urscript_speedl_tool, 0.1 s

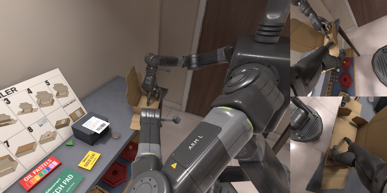R 63 526 846, 28 85 44, -46 53 -72, 4, tips 53 74 94, 30 146 93, 5 40 64, -10 37 59, -24 37 54. L 41 556 547, 0 100 8, -2 8 -100, 3, tips 54 -73 96, 27 -143 98, 5 -40 64, -10 -38 59, -21 -37 54. Base. Camera 1364, 1 55 84, 100 -1 0

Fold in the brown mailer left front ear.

speedl(in_tool([0.000, 0.000, 0.000, 0.00, 0.00, 0.00]), a=5) # right
rq_move(254) # right
set_thumb([0.012, 0.000, 0.002]) # right
set_index([-0.017, -0.016, 0.016]) # right
set_middle([0.000, 0.000, 0.000]) # right
set_ring([0.000, 0.000, 0.000]) # right
set_little([0.000, 0.000, 0.000]) # right
speedl(in_tool([0.021, -0.023, -0.003, 0.01, -0.01, -0.13]), a=5) # left
rq_move(246) # left
set_thumb([0.000, 0.000, 0.000]) # left
set_index([0.000, 0.000, 0.000]) # left
set_middle([0.000, 0.000, 0.000]) # left
set_ring([0.000, 0.000, 0.000]) # left
set_little([0.000, 0.000, 0.000]) # left
set_base([0.000, 0.000, 0.00])
